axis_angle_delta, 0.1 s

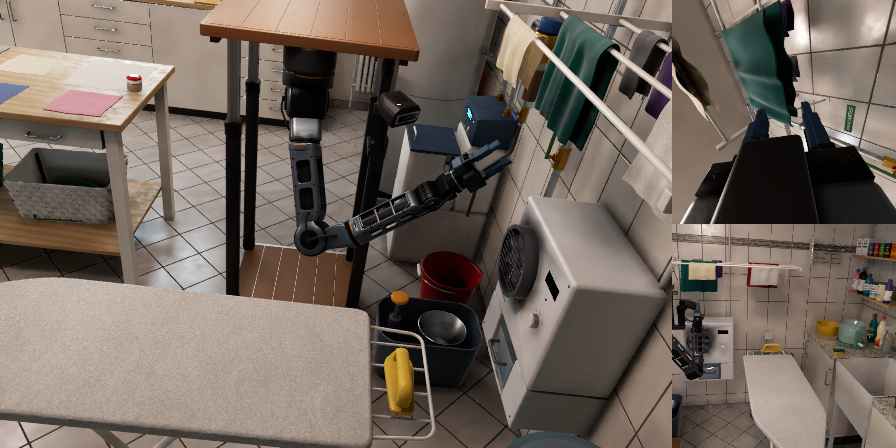R 505 537 1174, 0 72 69, -1 69 -72, 48. Camera 1822 79 1769, -83 3 -55, -4 99 11

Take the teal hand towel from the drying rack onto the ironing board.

position: -0.1 0.0 0.0; rotation: 0.98 0.00 0.18 0.5
